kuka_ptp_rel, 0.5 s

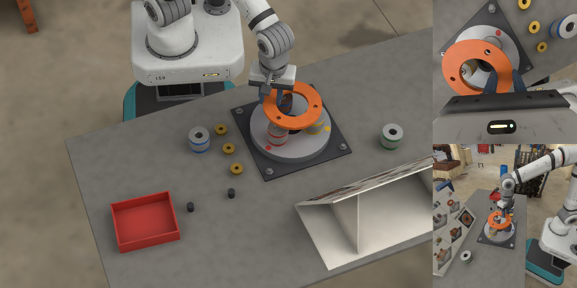R joints -33 13 103 -1 64 -134, 460 255 122, 0 -1 -100, -23 -97 1, 31. Torso joints 353. Camera 1563 77 1559, -56 2 -83, 7 100 -2

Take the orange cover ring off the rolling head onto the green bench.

PTP_REL {A1 -4.54, A2 0.89, A3 -2.20, A4 0.18, A5 0.67, A6 3.53}
GRIP(0.0)
